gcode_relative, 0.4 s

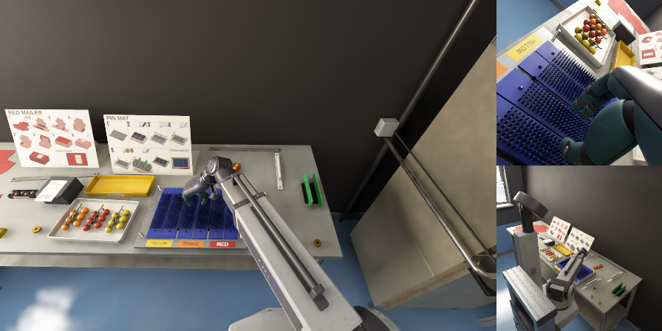R 520 393 111, 2 0 -100, 0 100 0, 34, tips 15 23 122, 23 72 123, 6 73 123, -9 31 78, -18 32 70. Base. Head 1 46. Camera 35 173 832, 70 2 -72, 3 -100 0

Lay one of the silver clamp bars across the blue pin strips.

G91 G1 X-0.3 Y0.4 Z0.0 A0.0 B0.0 C0.0 S34.2
M100 (base) -7.0 89.7 -0.1
